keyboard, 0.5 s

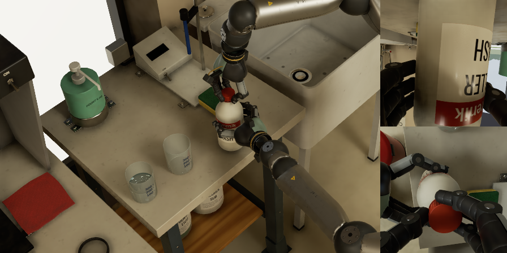R -28 1257 1244, -15 99 5, -69 -14 71, 33, tips 0 -25 143, 23 0 143, 0 26 147, -23 14 148. L -21 1357 1245, -45 27 85, -89 -1 -46, 71, tips 0 51 145, 23 -37 146, 0 -38 146, -23 -37 147. Camera 1465, -8 74 67, 99 11 0

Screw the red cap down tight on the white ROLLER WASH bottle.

R> x14 thumb 0 -25 10 index 0 -5 -3 middle 0 19 7 ring 0 20 10 L> x15
